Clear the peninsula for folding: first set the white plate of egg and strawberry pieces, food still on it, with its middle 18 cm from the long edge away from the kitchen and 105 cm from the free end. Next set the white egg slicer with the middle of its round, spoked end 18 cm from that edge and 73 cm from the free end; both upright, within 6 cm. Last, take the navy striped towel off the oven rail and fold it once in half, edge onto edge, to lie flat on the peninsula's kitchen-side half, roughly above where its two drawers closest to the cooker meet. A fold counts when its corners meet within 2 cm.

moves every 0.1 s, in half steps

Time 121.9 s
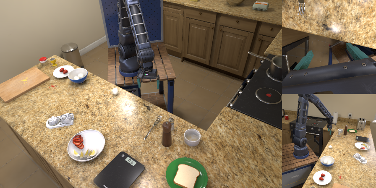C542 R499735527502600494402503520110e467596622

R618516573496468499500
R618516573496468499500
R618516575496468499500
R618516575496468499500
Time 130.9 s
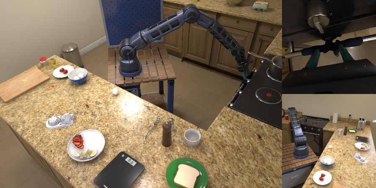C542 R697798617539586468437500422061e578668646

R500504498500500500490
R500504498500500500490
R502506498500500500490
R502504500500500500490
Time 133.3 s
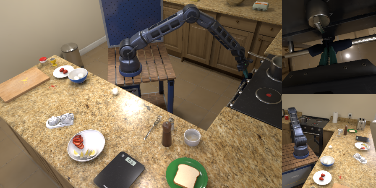C542 R697798617539586468437500422005e578668647

hold
R500504498
hold
hold
R502506498
hold
R500504498
hold
hold
R502506498
hold
hold
R500504498
hold
hold
hold
R502506498
hold
R500504498
hold
hold
hold
R502506498
hold
R500504498
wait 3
R491482506
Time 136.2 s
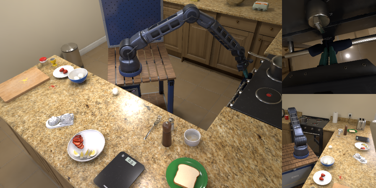C542 R697798617539586468437500422005e578668647

R482464514
R472436524
R465422529
R457414533502500502500
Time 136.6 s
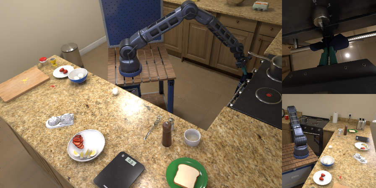C542 R694792619539586468437500422005e573660649

R450414536505500505500
R439412542508500509500
R426412551511500514500
R413410556514502518500
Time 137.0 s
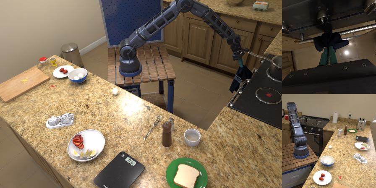C542 R684775627536589471437500422005e564646648

R404414553516502521500
R392420543520506521500
R383428529521508522500
R373440506521514522500
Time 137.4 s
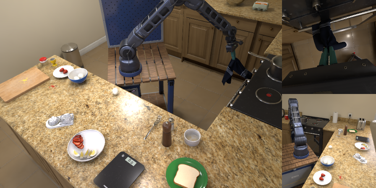C542 R667761634525595480436501424005e551632643

R367452489521518522500
R364464473520520521500
R364470463520522519500
R365474455520524517500
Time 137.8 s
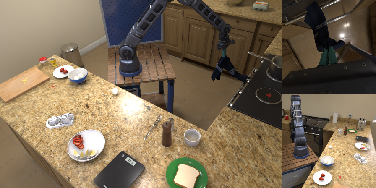C542 R644754631513599488428501431005e537621635

R368476450518526517500
R371482444517528515500
R374486439514528511500
R376490430512532510500
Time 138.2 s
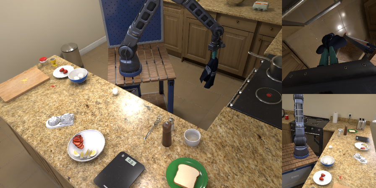C542 R623751622504600497418501443005e524613629

R381494423507534507500
R386500416505536505500
R389502414503536504500
R393506409502538502500
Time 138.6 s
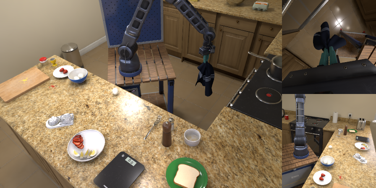C542 R603751609501600500408501460005e512607626

R395506408500538502500
R397506408500538500500
R397506408500538502500
R396506406500538500500
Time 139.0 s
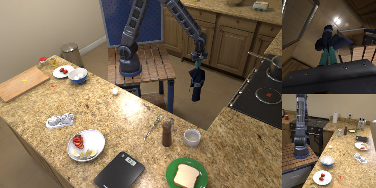C542 R586752593501600501402501481005e503604623

R396508406500538502500
R395508408498538500500
R395506410498536500500
R391508413498536500500
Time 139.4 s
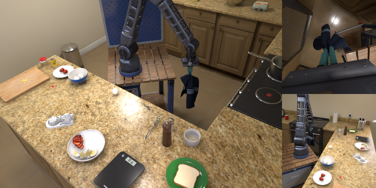C542 R568753577501600500400501503005e496602621

R390508417500536502500
R390508426500534500500
R391510434500532502500
R395510441500530500500
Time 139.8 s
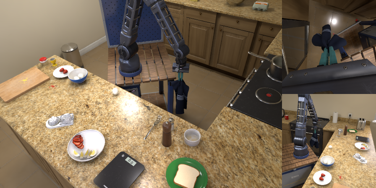C542 R550754564501600501403501523005e490600619

R396510445500528502500
R395510451498528500500
R394510456498526500500
R392512460498526500500
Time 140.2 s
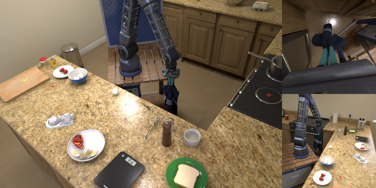C542 R535756556501600500407500537005e484600617

R392512460500526500500
R392512460500526502500
R391512462500524502500
R393512464500524502500
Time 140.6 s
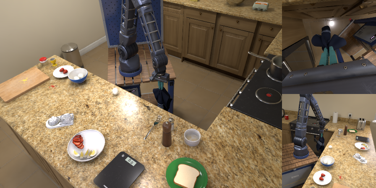C542 R514759549500600500415500552005e480599615

R397510465500522500500
R415508470500520500500
R434506476500514500500
R461504487
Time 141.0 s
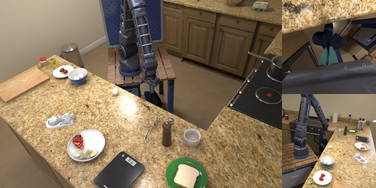C542 R499760543501600501421500562005e477599612

R482502493498504500500
hold
hold
hold
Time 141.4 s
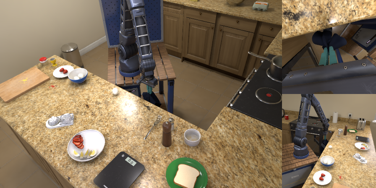C542 R497760542501600500422501563005e476599612

hold
hold
hold
R490486490
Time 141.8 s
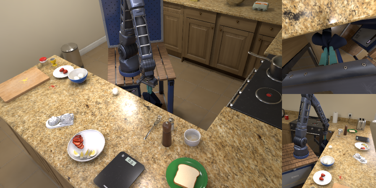C542 R497760542501600500422501563005e476599612

R479470478500500502500
R463452458
R454446444
R447464435
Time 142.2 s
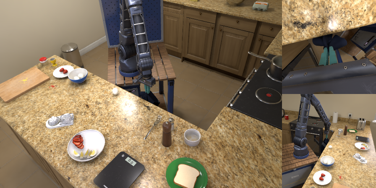C542 R493755538500600500422500563005e473598614

R447494437
R460526453
R476544472
R490546490
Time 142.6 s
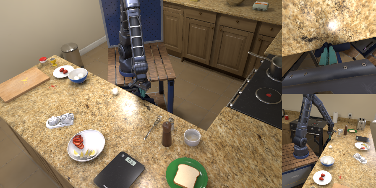C542 R485755528500600500422500563005e474600607

R497540496
R500530500
R500524500
hold
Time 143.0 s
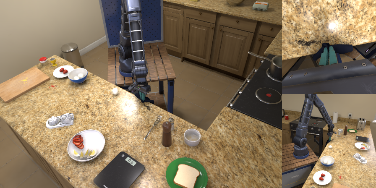C542 R485761527500600500422500563005e477602602

R500510500
hold
hold
hold
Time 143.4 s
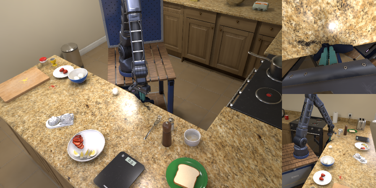C542 R485761527500600500422500563005e477602602

hold
hold
hold
hold
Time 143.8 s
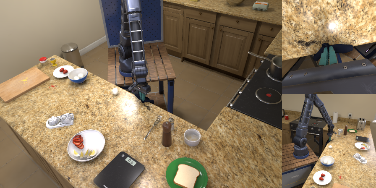C542 R485761527500600500422500563005e477602602

hold
hold
hold
hold
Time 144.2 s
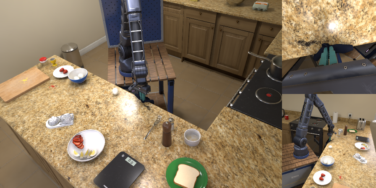C542 R485761527500600500422500563005e477602602

hold
hold
hold
hold
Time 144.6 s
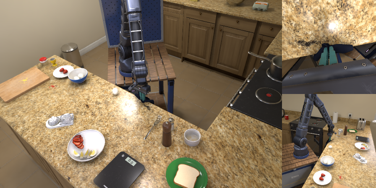C542 R485761527500600500422500563005e477602602

hold
hold
hold
hold
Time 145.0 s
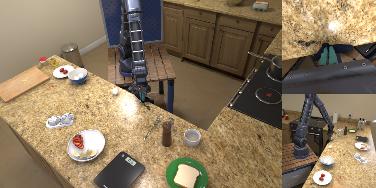C542 R485761527500600500422500563005e477602602

hold
hold
hold
hold
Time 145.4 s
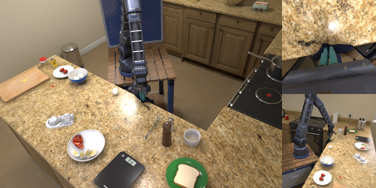C542 R485761527500600500422500563005e477602602

hold
hold
hold
hold
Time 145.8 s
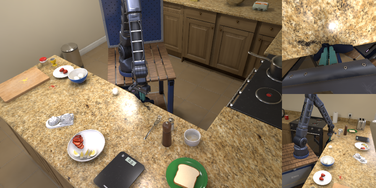C542 R485761527500600500422500563005e477602602

hold
hold
hold
hold
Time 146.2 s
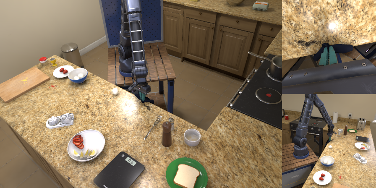C542 R485761527500600500422500563005e477602602

hold
hold
hold
hold
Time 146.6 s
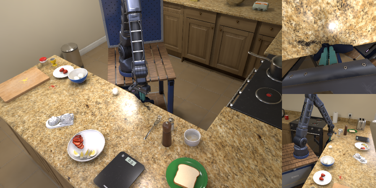C542 R485761527500600500422500563005e477602602

hold
hold
hold
hold
hold
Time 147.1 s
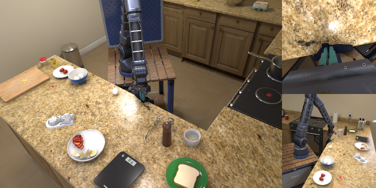C542 R485761527500600500422500563005e477602602

hold
hold
hold
R500508502502500500540
